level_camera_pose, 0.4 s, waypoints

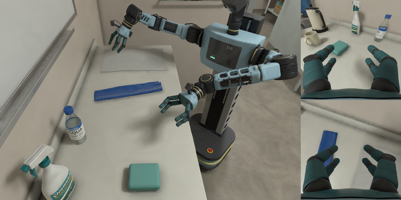R -208 543 1091, -55 80 -23, -39 0 92, 59, tips 19 -38 131, 19 38 131, -19 38 131, -19 -38 131. L 86 590 580, -76 28 -59, -61 0 79, 77, tips 19 47 131, 19 -47 131, -19 -47 131, -19 47 131. Camera 1657, 0 66 75, 100 -1 0
R448636523445580477461500592059t500500500i500500500m500500500r500500500 L521647395424528441439500579077t500500500i500500500m500500500r500500500

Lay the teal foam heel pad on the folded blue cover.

R453630535454586480460500592059 L515648368426524437436501576078
